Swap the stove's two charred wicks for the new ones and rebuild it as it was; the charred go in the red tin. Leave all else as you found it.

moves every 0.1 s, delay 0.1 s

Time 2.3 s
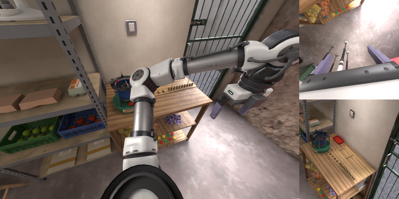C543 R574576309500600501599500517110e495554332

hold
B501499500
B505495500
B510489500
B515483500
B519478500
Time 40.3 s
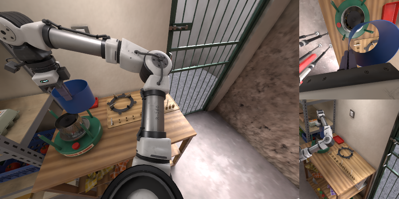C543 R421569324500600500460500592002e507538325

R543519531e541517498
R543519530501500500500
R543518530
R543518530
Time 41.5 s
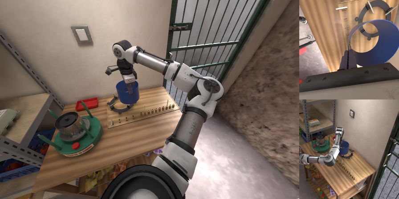C543 R474592363500600502460498592002e549556316

R543517530e514500489
R542519529e513509492
R539526527e511517496
R533534523501500500500e510521497
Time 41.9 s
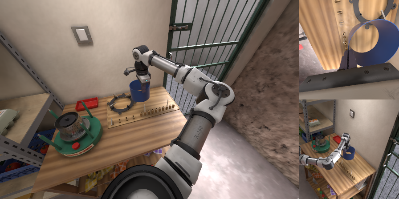C543 R492600376500600502460498592002e555558312

R521543515e508524499
R510548507e506525500
R502543502e504521500
R500533500e503515499
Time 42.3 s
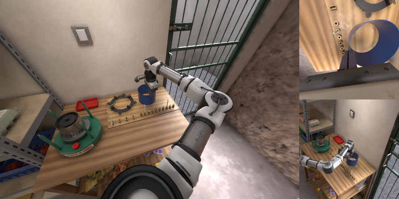C543 R502618383500600502460498592002e559567311

R500521500
R500512500
R499505500
hold
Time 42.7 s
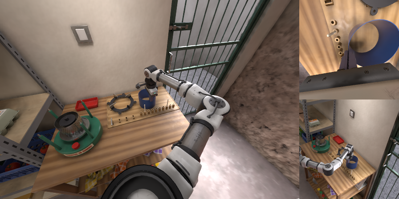C543 R502628383500600503460498592002e559572311

hold
hold
R500500500500500500511
hold
hold
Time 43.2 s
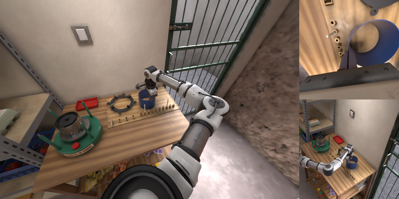C543 R502628383500600502460498592002e559572312

hold
hold
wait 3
R500491500500500500515
R498481499
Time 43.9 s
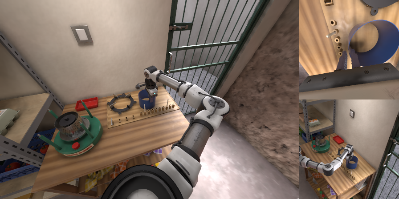C543 R502628383500600503460497592013e559572312

R490470495500501500500
R480465490500503500500e494479502
R467471483500505500500
R457480478500506500500
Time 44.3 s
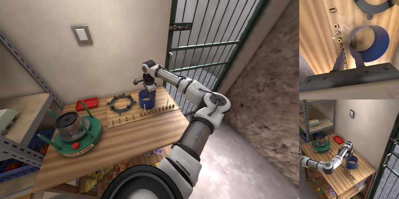C543 R498617381500600503462497592028e558567312

R452489475500506500500e484489511
R450492475500506500500e481490513
R450494474499507500500e479491514
R450494474499507501500e476492515
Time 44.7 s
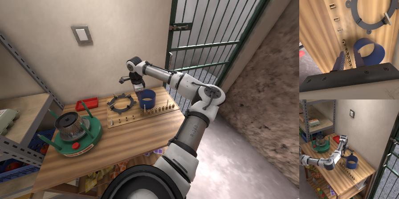C543 R479611371500600503470497595028e552562316

R451493475499507501500e473491515
R451493475500507501500e471492515
R450493475500507500500e468491515
R450493474500506500500e466490514
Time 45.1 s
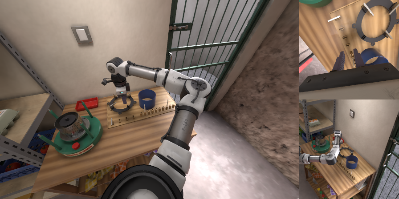C543 R459609360500600502480498598028e541558322

R450493474499506501500e464491513
R451493475499507501500e462492512
R451494475499507501500e460493511
R451493475500507500500e458491509
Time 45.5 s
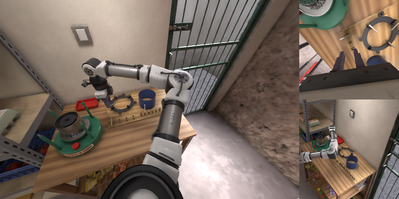C543 R438606349500600501490499599028e525554328

R451493474500506500500e455492507
R450493474500506500500e455492504
R450494474500507501500e454493502
R451493475500507501500e454493500
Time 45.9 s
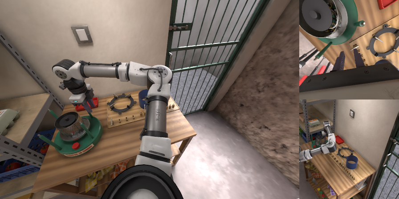C543 R418603338501600501499499600028e507551331

R453493476499506501500e455493497
R457494478500506500500
R467496483500505500500
R478497488500503501500
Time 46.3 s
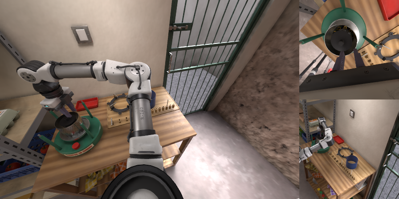C543 R398600328501600500509500600028e488548330

R490499495
hold
hold
hold
R501508500
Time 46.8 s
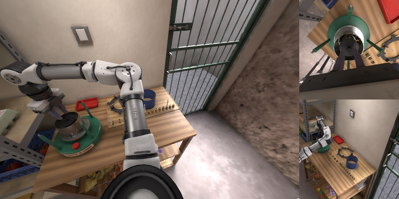C543 R392599325500600500511500599028e482548329

R501516500
R500520500
R500518500e500505502
R500511500
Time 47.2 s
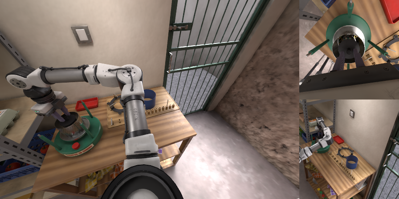C543 R393605325500600500511500599028e482551330

hold
hold
hold
R500500500500500500472
hold
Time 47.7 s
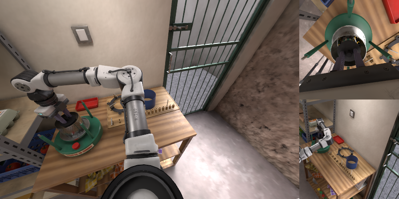C543 R393608325500600500511500599028e483551330

hold
hold
hold
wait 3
R500491500
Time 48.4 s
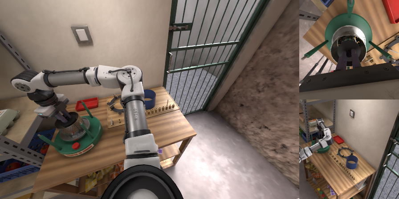C543 R393608325500600500511500599016e483551330

R501481500
R505468500
R514463501e512482495
R529476504e528486498
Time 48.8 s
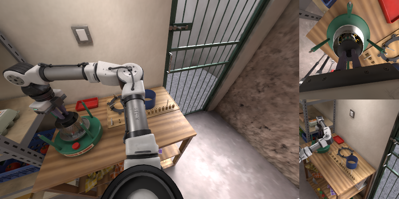C543 R394598325500600500511500599016e483549329

R544496506e543496502
R551513507e551505504
R552521506e551509502
R551523506e550510499
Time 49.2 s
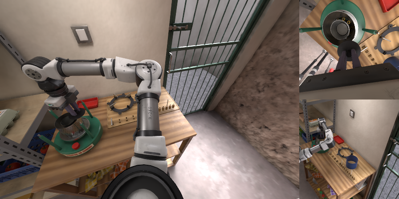C543 R412598327500600500511500599016e499546329

R550523506e550511496
R550523506e549514494
R551523506e549513490
R551523506499500499500e548513487
